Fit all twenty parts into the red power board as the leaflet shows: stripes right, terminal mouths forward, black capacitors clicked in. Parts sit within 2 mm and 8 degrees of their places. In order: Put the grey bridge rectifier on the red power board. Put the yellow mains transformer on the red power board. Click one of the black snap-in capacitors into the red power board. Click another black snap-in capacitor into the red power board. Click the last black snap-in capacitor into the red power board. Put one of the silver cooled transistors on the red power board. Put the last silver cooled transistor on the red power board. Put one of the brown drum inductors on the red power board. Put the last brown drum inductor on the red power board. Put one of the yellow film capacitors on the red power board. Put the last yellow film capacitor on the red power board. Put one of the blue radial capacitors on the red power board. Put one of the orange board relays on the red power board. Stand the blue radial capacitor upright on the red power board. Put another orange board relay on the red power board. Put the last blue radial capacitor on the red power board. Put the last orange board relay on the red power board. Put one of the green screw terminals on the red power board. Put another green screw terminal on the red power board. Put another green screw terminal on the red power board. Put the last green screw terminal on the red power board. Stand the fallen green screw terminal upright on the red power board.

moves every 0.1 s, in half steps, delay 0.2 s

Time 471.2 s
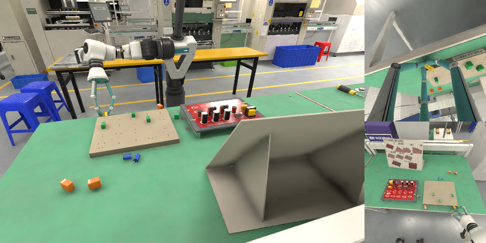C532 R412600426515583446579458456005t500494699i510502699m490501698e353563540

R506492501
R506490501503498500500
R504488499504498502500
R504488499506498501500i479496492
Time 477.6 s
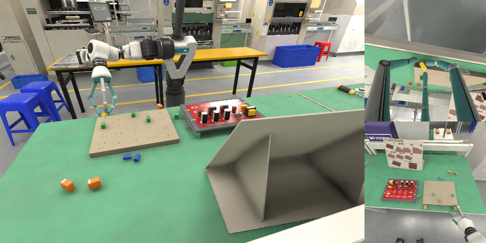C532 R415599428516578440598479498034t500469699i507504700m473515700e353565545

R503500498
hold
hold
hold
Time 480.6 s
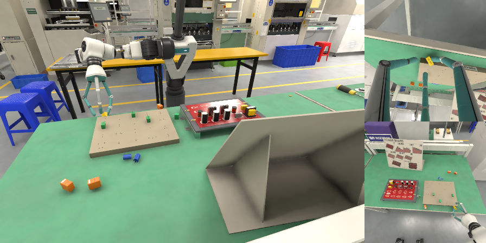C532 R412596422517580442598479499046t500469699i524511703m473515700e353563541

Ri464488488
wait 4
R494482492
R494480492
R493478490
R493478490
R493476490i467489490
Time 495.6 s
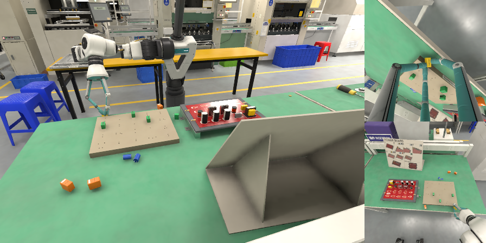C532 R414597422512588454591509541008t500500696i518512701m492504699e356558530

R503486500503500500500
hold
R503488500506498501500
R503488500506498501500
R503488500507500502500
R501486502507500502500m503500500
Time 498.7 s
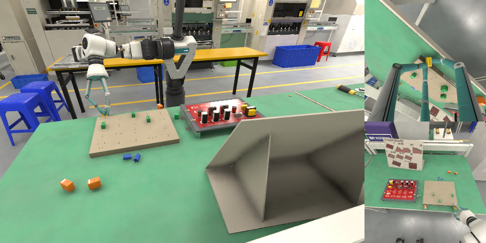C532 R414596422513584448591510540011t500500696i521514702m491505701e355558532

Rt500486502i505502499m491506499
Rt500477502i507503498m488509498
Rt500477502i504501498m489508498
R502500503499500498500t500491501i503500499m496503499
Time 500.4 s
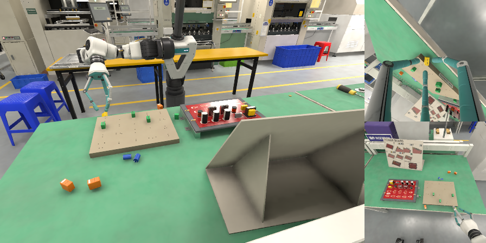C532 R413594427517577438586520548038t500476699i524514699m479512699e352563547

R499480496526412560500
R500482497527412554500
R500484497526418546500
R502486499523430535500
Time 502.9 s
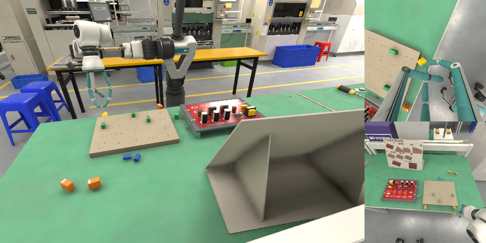C532 R411591428506597475492525596033t500546660i511506699m491505699e360553519

hold
R504506502
R505514504
R505524504
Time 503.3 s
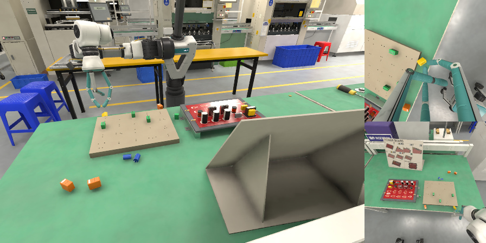C532 R411591428506597475492525596039t500554654i511506699m491505699e360553519

R504530502
R501532502
R501530502
R501526502
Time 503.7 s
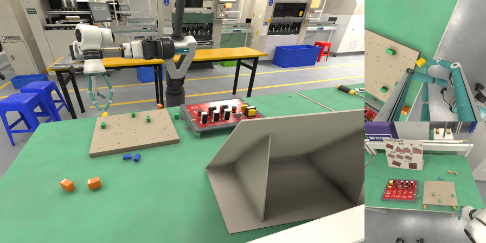C532 R412595428506597475492526596039t500554654i511506699m491505699e359553519

R502520503
R502514503
R501508502
hold
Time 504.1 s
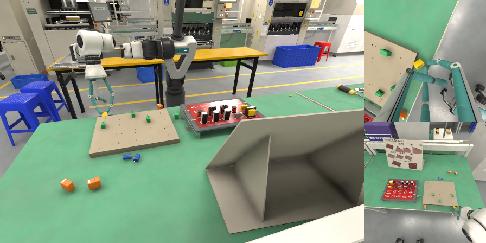C532 R412599428506597475492525596039t500554654i511506699m491505699e359554521

hold
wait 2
R504496499
R506496495
R507496490
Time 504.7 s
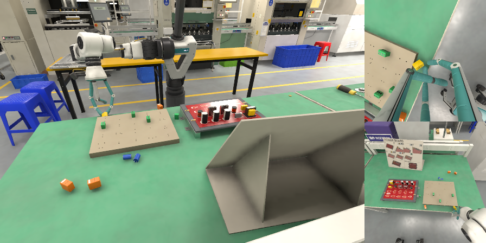C532 R412600428506597475492525596039t500554654i511506699m491505699e359554521

R509498489
R507498490
R506498491
R504496492
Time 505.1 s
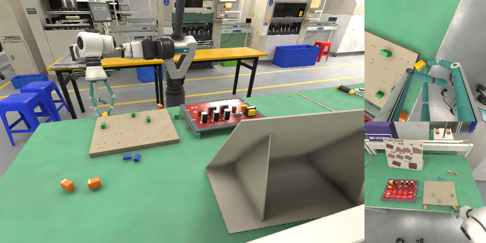C532 R413600426506597475492525596039t500554654i511506699m491505699e359554519

R504494492
R504492492
R504490495m501499500
R502490496i499499500m503498500
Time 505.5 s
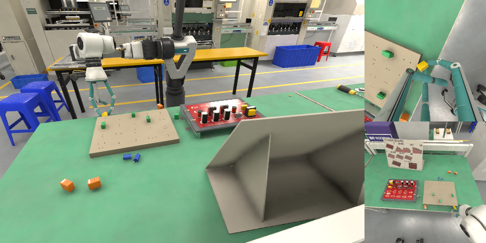C532 R413601425506597475492525596040t500554654i511507699m490506700e360554518

R503488498i498498500m504496499
R503486498i496497500m506494498
R503484498i494495498m508492496
R503484498i492493497m509490495
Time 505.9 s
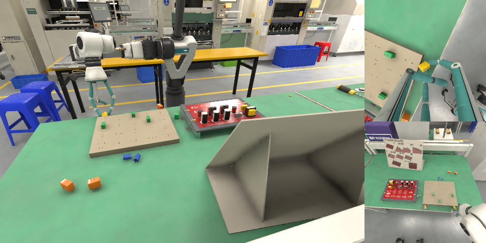C532 R414600424506597475492525596043t500554654i513508700m489508701e361554517

R503482498i490491495m511488493
R502480496
R504478495
R504476495
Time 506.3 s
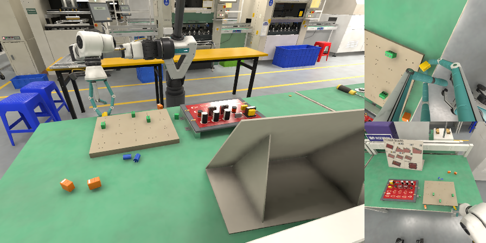C532 R414599423506597476492525597043t500554654i514508701m488508701e361553516

R503478498i497504499m506494497
Ri495506499m510490496
Ri494507498m514485493
Ri492504498m518479491
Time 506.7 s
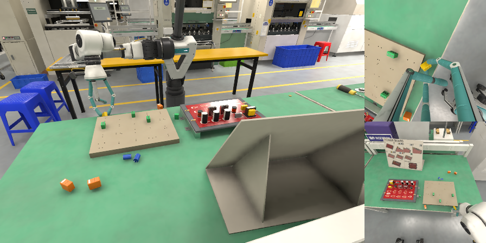C532 R414598423506597476492525597044t500554654i513505700m486511701e361553515

Ri490501497m518478491
Ri488498497
R502488499
hold
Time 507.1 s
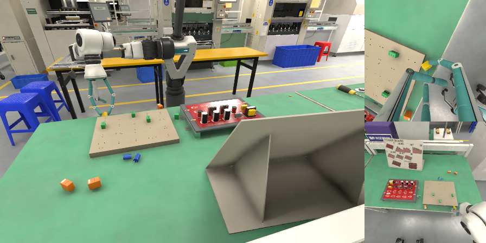C532 R414597423506597475491525596046t500554654i514510700m486511702e361553515

hold
Ri507504500m493501496
Ri510506499m489502496
Ri513508499m488501496
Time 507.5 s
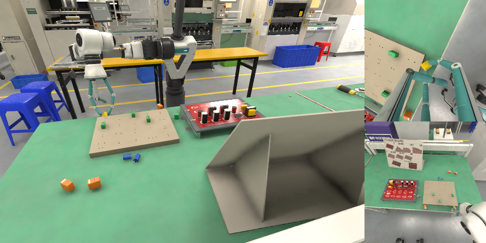C532 R414597423506597476491525596046t500554654i513509700m485510702e361553515

R501494502499502498500i505502500m494499497
Ri498498500m504499500
Ri495496500m508499501
Ri496497500m508499502
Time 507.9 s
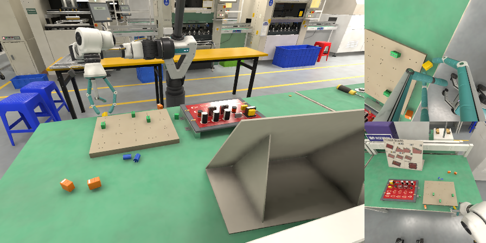C532 R414596422506597475492526596062t500554654i524516699m474511698e361553515

hold
Rm505499501
Rm507499501
Rm509499501
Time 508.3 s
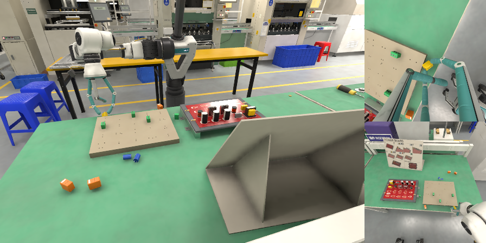C532 R414596422507596474492526596053t500554654i519512699m480510699e361553515

R500498503m510499500
Rm510499498
Rm510500496
R496502505m509501495
R495504511m506502495
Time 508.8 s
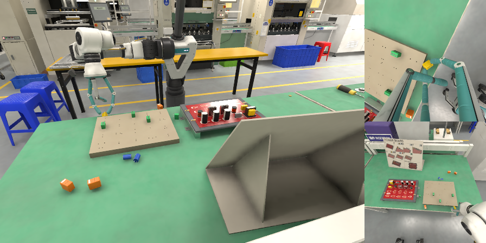C532 R414596422507596474492526596051t500554654i519511699m483509701e361553515

R493506518m506503495
R492510523m506504497
R492514523m507507500
R495516514m506504503
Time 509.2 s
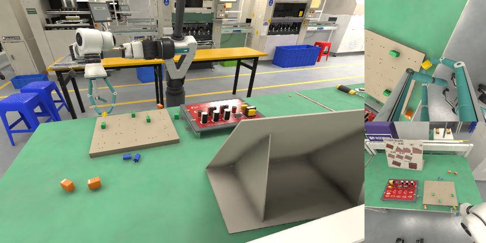C532 R414597423507596474492526596051t500554654i519511699m482508697e361553516

R501514504m497499503
R503510500m495496502
R503504500
Rm497498500
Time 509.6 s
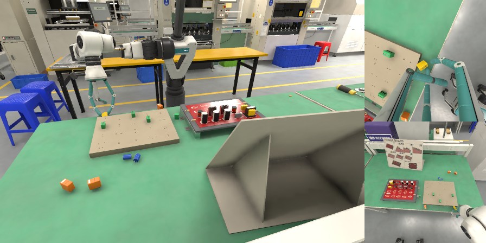C532 R413600425507596474492526596050t500554654i519511699m487513699e360554519

hold
hold
Ri478487492m522487491
Ri478487491
Ri478487490m522487490
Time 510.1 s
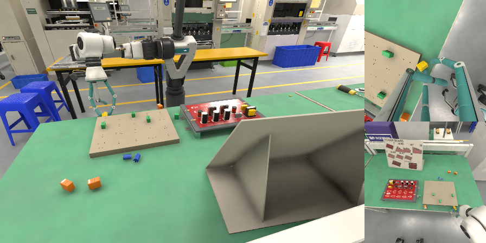C532 R413600425507596475492526596051t500554654i519511699m483510699e360554519

Ri478488489m521487489
Ri478489489
Ri477490489
Ri477492488
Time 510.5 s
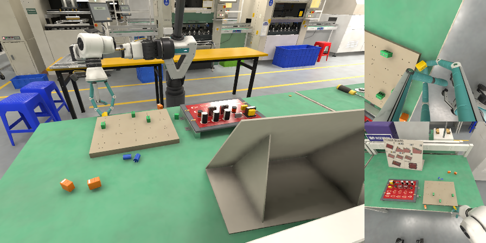C532 R413601426506597475492525596034t500554654i508503695m494505696e360554519

Ri476493488
Ri476494488
R505488496
hold
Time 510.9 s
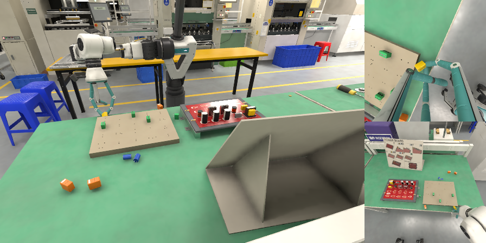C532 R413602426506597475492525597032t500554654i506503694m495505696e359554519

hold
hold
R506484495
R505482494
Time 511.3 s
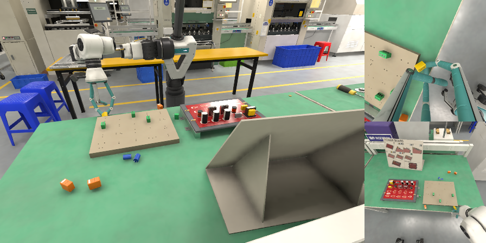C532 R413602426506597475492525597032t500554654i504504694m496506695e359554519

R506482491
R506480488
R506478488
R508478487
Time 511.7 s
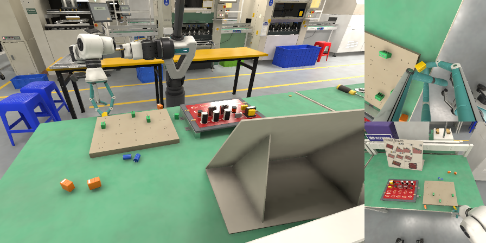C532 R413602426506597475492525597032t500554654i504505694m496506696e360554519

R508476487
R507476485
R507474485
R507474485
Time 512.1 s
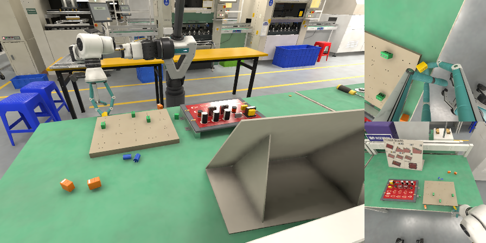C532 R413601425506597476492525597036t500554654i504509695m495508696e360554518

R507472485
R507472485
hold
R506474488
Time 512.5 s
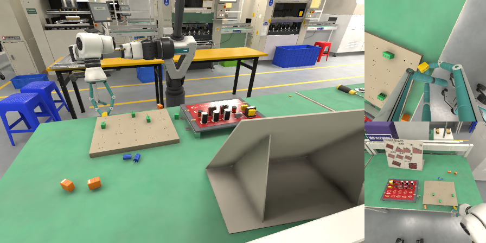C532 R413601424506597476492524597040t500554654i505513696m493510697e361554517

hold
hold
hold
hold
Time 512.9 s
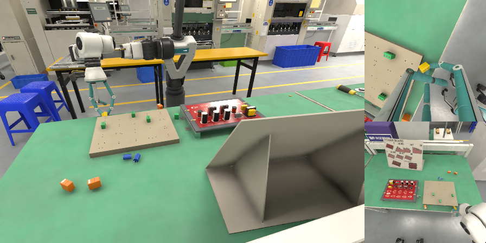C532 R413600423506597476492524597043t500554654i506515696m493511697e361554516

hold
R505474489
hold
R506472488
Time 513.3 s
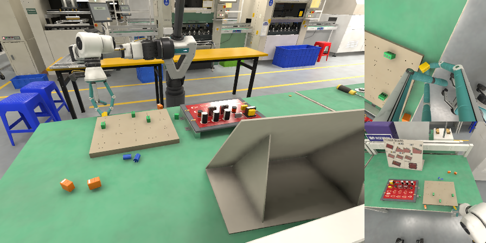C532 R413600423506597476492524597043t500554654i506515697m492511697e361554516

R506472488
R506470488
R506470488
R506468488
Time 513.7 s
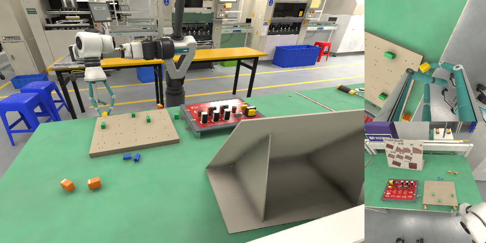C532 R413600423506597476492524597044t500554654i506516697m492512698e361554516

R506468488
R506468488
R506466488
R506466488
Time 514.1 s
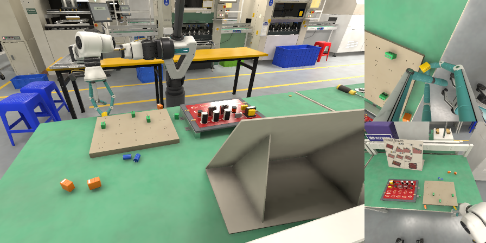C532 R413600423506597476492524597045t500554654i507517697m491513698e361553515

R506466488
R505466486
R505464486
hold
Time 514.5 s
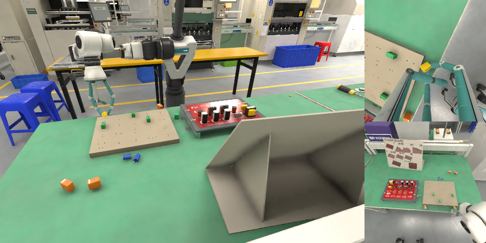C532 R413599423506597476492524597047t500554654i508518698m491514698e361553515

R506464488
hold
R506466488
hold
